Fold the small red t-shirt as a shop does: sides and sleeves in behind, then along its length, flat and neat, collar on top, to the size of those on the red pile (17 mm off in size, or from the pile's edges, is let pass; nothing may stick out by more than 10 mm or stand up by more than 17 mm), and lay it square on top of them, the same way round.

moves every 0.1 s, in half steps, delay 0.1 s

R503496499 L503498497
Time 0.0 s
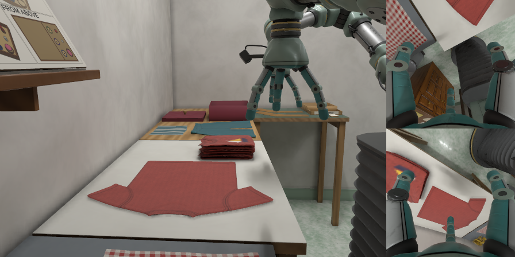C511 R569532530500600500492500400142t500418647i571541647m429541647e635457552 L547524423500600500508500600142t500582647i571459647m429459647e566475356

B501497500
B502488500
R501498498 B504476500
L501498507 B507463500
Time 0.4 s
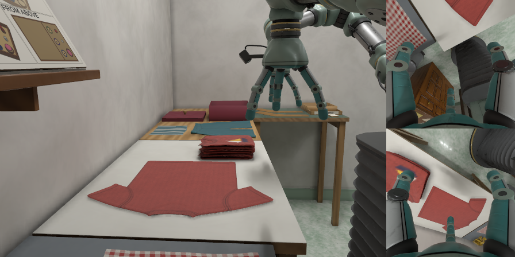C511 R569531533500600500492500400142t500418647i571541647m429541647e635457556 L547524426500600501508499600142t500582647i571459647m429459647e566475361

B509452500
B511443500
R502500505 B511438500
B512435500
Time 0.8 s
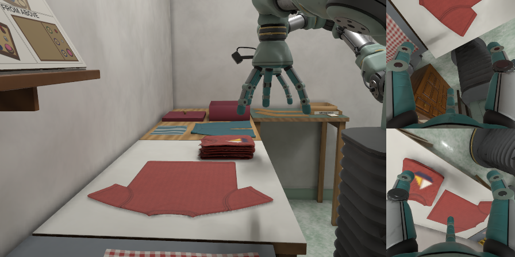C511 R567532556500600500492500400142t500418647i571541647m429541647e632457577 L544524449500600500508500600142t500582647i571459647m429459647e563475382

B512435500
B512437500
B511442500
B509450500
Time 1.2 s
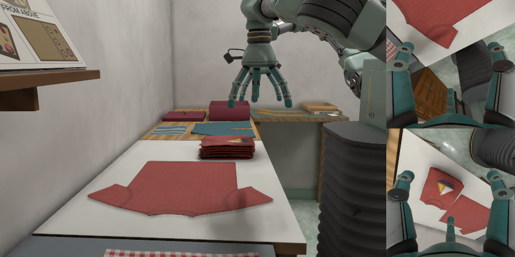C511 R565532579500600500492500400142t500418647i571541647m429541647e631457597 L542524472500600500508500600142t500582647i571459647m429459647e562475401

B507460500
B505472500
B503485500
hold
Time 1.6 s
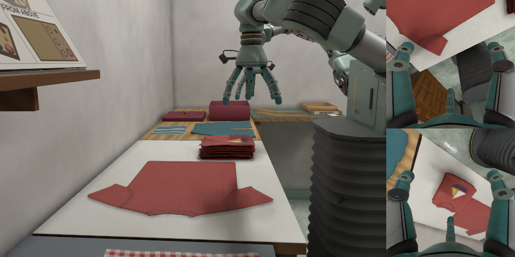C511 R563532594500600499492499400142t500418647i571541647m429541647e629456615 L541524487500600499508501600142t500582647i571459647m429459647e560475419

hold
hold
hold
hold
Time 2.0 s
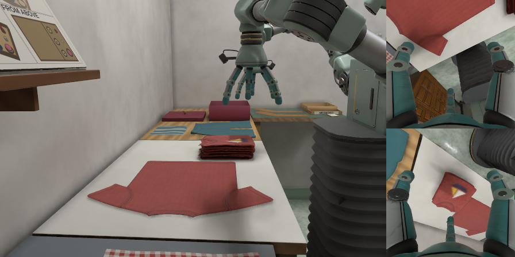C511 R563532593500600500492500400142t500418647i571541647m429541647e629457615 L540524486500600500508500600142t500582647i571459647m429459647e560475419

hold
hold
hold
hold
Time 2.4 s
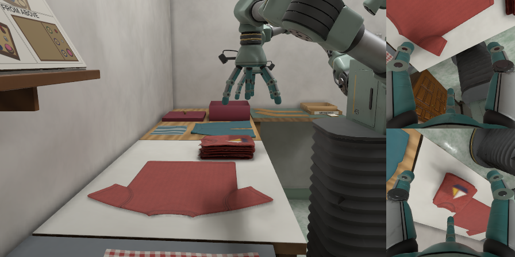C511 R563532594500600500492500400142t500418647i571541647m429541647e629457615 L540524487500600500508500600142t500582647i571459647m429459647e560475420

hold
hold
hold
hold
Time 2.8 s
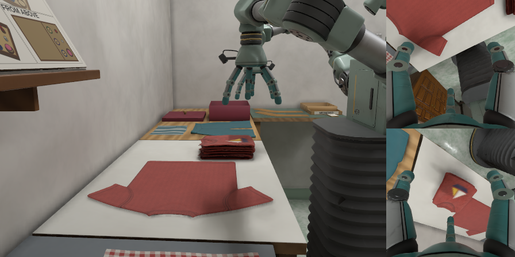C511 R563532594500600500492500400142t500418647i571541647m429541647e629457615 L540524487500600500508500600142t500582647i571459647m429459647e560475420

R504496500
R507494503499502502500
R514492508
R518490513497504503500
R525490518495504502500
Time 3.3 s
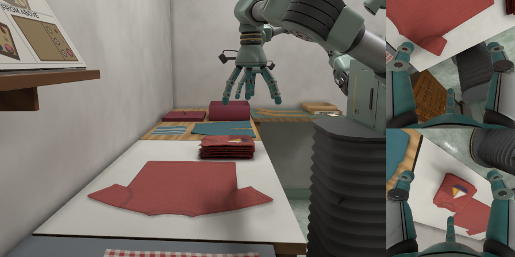C511 R564532595500600499491499400142t500418647i571541647m429541647e631457616 L540524487500600500508500600142t500582647i571459647m429459647e560475420

R528488521494506504500
R533490524492506503500
R539490526491506505500
R543492526489506506500e554526526
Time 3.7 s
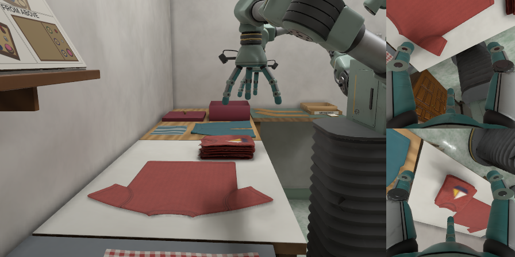C511 R568530598498600496488495401142t500418647i571541647m429541647e638460620 L540524487500600500508500600142t500582647i571459647m429459647e560475420

R545494527486506507500e560530527
R547498523484506506500e561538530
R548502519482504505500
R548506515480502506500
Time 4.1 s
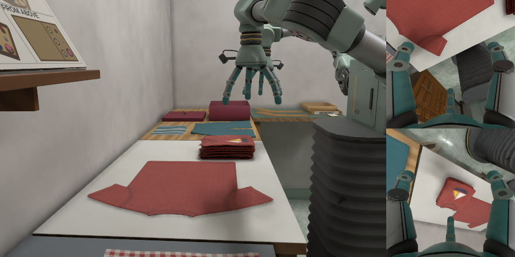C511 R573530602494599489486489402142t500418647i571541647m429541647e646464623 L540524487500600500508500600142t500582647i571459647m429459647e560475420

R547512508479500508500
R546516501477498507500
R541520492474494508500e545580536
R536522483474490508500e537588536
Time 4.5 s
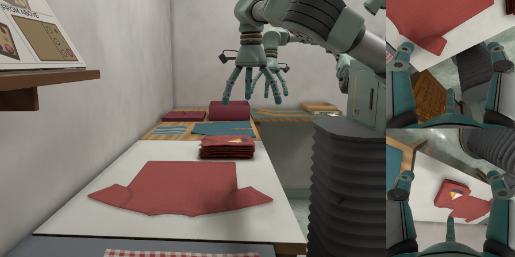C511 R581532603490597477486476404142t500418647i571541647m429541647e658476630 L540524487500600500508500600142t500582647i571459647m429459647e560475420

R529524474472486509500e525598537
R523524464474482510500e513600534
R518524455474476510500e501600531
R510522448474472510500e485602528
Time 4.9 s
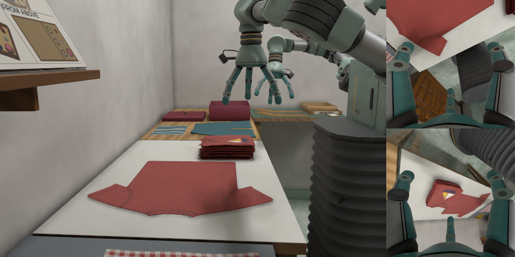C511 R585536600487592462494461408142t500418647i571541647m429541647e662491635 L540524487500600500508500600142t500582647i571459647m429459647e560475420

R502522442475468511500e469600526
R490520439477466512500e450602524
R480520436479462513500e434598521
R468518435483458514500
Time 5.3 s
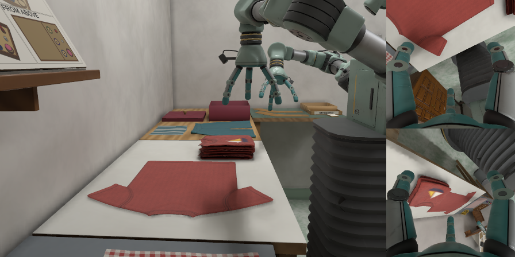C511 R585539591489585448511450414142t500418647i571541647m429541647e657506639 L540524487500600500508500600142t500582647i571459647m429459647e560475420

R455518434486456516500e396586508
R440518434490454517500e379574501 Le498498504
R428518431496452518500e367558493
R420516429501450518500e354536483
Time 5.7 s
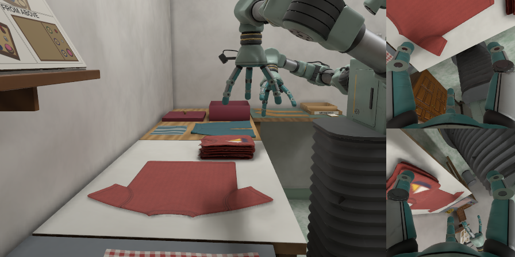C511 R579542582495580441531445422142t500418647i571541647m429541647e646515640 L540524487500600500508500600142t500582647i571459647m429459647e560475420

R415510425507448518500e348516474
R415504425514450517500e348498463
R417498426519450517500e353478456
R421494427525452518500e360462446 Le496498505
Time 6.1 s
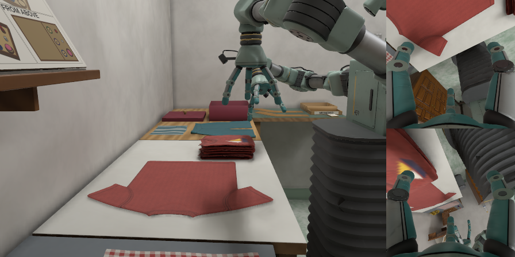C511 R565545570504582443558452435142t500418647i571541647m429541647e618519635 L540524487500600500508500600142t500582647i571459647m429459647e560475420

R428490431528454517500e369446440
R433486435531458518500e384438437
R438480442532462516500e396430434
R443476451534464517500e411424434
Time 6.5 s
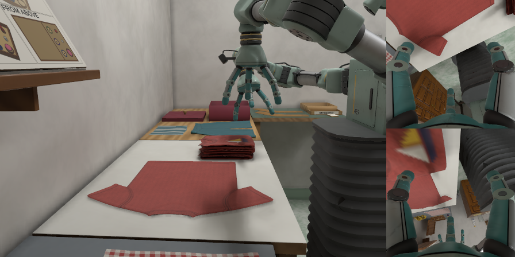C511 R555544562509589455575464445142t500418647i571541647m429541647e604513628 L540524487500600500508500600142t500582647i571459647m429459647e560475420

R449474458535468515500e421422432
R455472464535470515500e435420434
R458470471535476515500e445424436
R465470476533478515500e458428442
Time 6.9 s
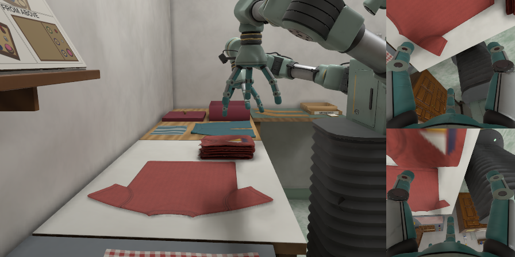C511 R546541555508597475588481456142t500418647i571541647m429541647e589499616 L540524487500600500508500600142t500582647i571459647m429459647e560475420

R469470482529482513500e464436444
R474472484526484510500e472442450
R479474488523488508500e478450455
R484478493521490507500
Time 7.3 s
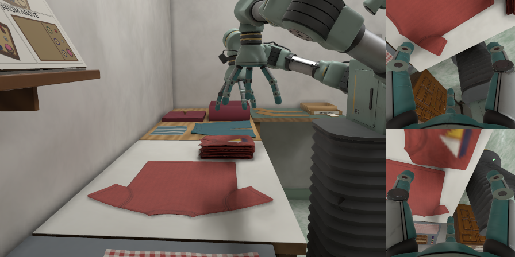C511 R541537553504599489592493462142t500418647i571541647m429541647e585491610 L540524487500600500508500600142t500582647i571459647m429459647e560475420

R487482494515494507500
R493486497511496505500
hold
hold
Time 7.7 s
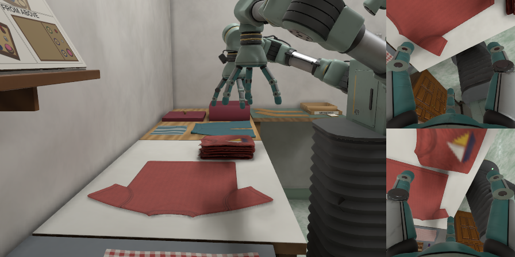C511 R538534552500600499594499466142t500418647i571541647m429541647e583485605 L540524486500600500508500600142t500582647i571459647m429459647e560475420

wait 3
R503496497
R503494497
hold
hold
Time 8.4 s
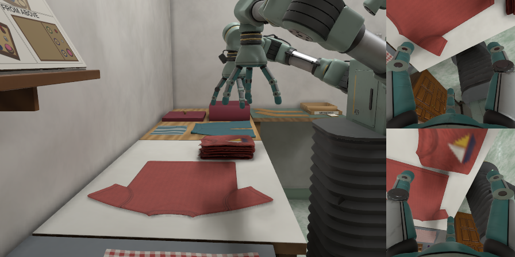C511 R538534552500600500594500466142t500418647i571541647m429541647e583485605 L540524487500600500508500600142t500582647i571459647m429459647e560475420

hold
R502502495t500502500i499499500m501499500 L503504493500498500500t500498500i498501500m502501500
R500506491t500510500i492495500m508495500 L503508488500496500500t500490500i491505500m509505500
R497512488t500512500i490494500m510494500 L504514482500494500500t500488500i490506500m510506500
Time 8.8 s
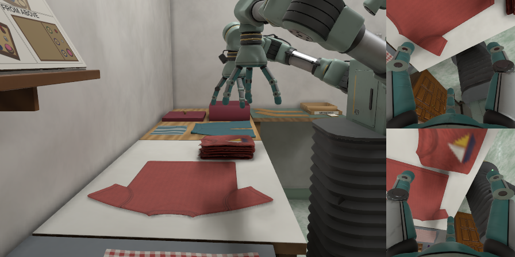C511 R538534552500600500594500466141t500422647i568539647m432539647e583485605 L541524486500600500508500600141t500579647i568461647m432461647e560475419

R496514485t500510500i491495500m509495500 L503518479500492500500t500489500i490506500m510506500
R495518482t500507499i491495499m509495499 L504522476500492500500t500493500i491505500m509505500
R493518482t500506500i491495500m509495500 L504524476500490500500t500494500i490506500m510506500
R494522480t500505500i491495500m509495500 L503526473500490500500t500495500i490506500m510506500
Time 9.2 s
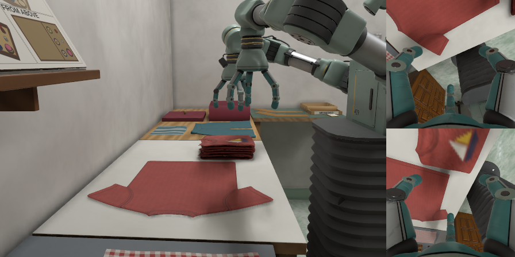C511 R537537549500600500594500466113t500434647i556532647m444532647e581486603 L541528483500600500503500600113t500566647i555468647m445468647e560477416

R494524480t500506500i490494500m510494500 L504528471500488500500t500494500i490505500m510506500
R494526480t500507500i490494500m510494500 L504532471500488500500t500493500i490506500m510506500
R492526479t500508500i490494500m510494500 L504534471500488500500t500492500i490506500m510506500
R492528479t500508500i490494500m510494500 L504536471500486500500t500492500i490506500m510506500
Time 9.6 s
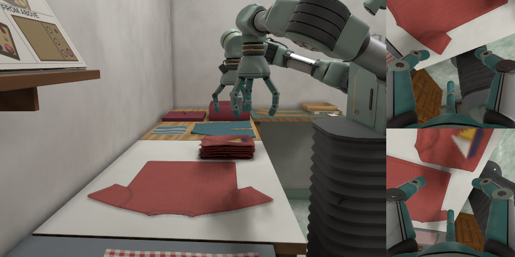C511 R536541546500600500594500466091t500442647i544525647m456525647e579489602 L541532479500600500497500600089t500558647i543475647m457475647e560481411

R492530479t500508500i490494500m510494500 L505538469500486500500t500492500i490506500m510506500
R491532481t500508500i489494500m511494500 L505540469500486500500t500491500i490506500m511506500
R491534481t500508500i489494500m511494500 L505542469500486500500t500492500i489506500m511506500
R491536481t500511500i489494500m511494500 L504544471500484500500t500489500i490506500m510506500
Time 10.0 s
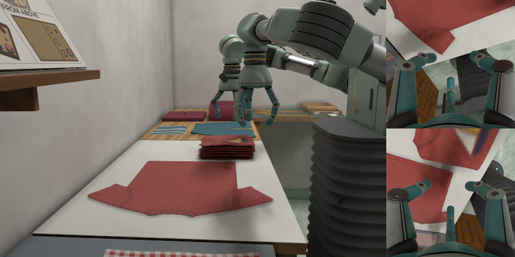C511 R534546543500600500594500466065t500452647i532518647m468518647e576492599 L541539474500600500490500599063t500547647i531482647m469482647e559485407

R493536482t500512500i495497500m505497500 L504544471500484500500t500488500i495503500m505503500
R495538482t500512500i495497500m505497500 L504546471500484500500t500488500i496502500m504502500
R496538485t500512500 L505546474502484501500t500488500
R497540488t500503499i494496498m506497498 L504548476502484501500t500495498i491505497m509505497
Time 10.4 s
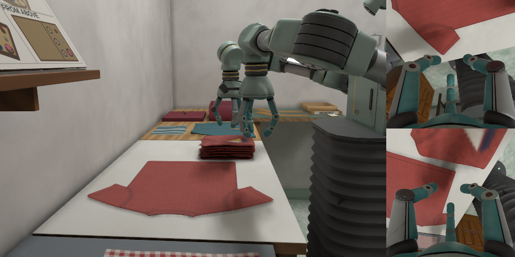C511 R533551541500600500594500466047t500465647i526515647m474515647e574494598 L542545470501600500482500598046t500535647i526485647m475485647e560489403

R496540489t500509497i486492494m514492494 L503550477499482502500t500497500i499501500m501500500
R498540490t500503499i498499499m502499499 L504550480499484502500t500498500
R499540493t500509498i493496497m507496497 L504550482500484500500
R499540493t500500502i508505503m492504503 L505550485500484500500t500498500i502499500m498499500
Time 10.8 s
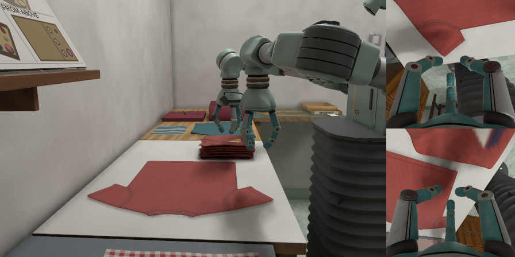C511 R532559539500600500594500466029t500473645i518510644m482510644e572499597 L542554467500600500473500596039t500529647i523487647m477486647e560496399

R500540496 L504550486500486500500
R500540496m493504503 L503548488500488500500
R499540497 L503548488500490500500
R500540496 L502548490500492500500
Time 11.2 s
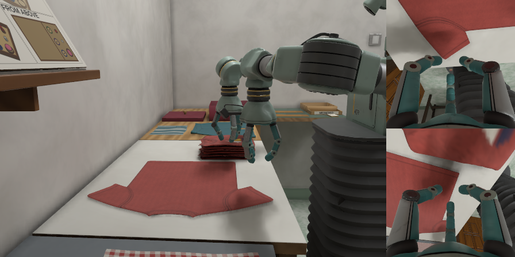C511 R531565538500600500594500466039t500472647i524514646m476513647e571504596 L542562465500600500466500594040t500528647i524486646m476486646e560501397

R499538497 L502546490500492500500
R501536498 L503546493500494500500
R501534498 L503544493500494500500
R501534498 L503542493500494500500
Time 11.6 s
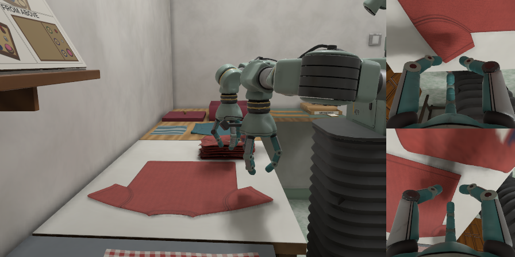C511 R531571538500600500594500466039t500472647i524514646m476514647e571507596 L542568463500600500463500593040t500528647i524486646m476486646e560505396

R501534498 L502540495
R501530498 L502538495499494502500
R503528499 L503536497
R503526499 L503532497499496502500
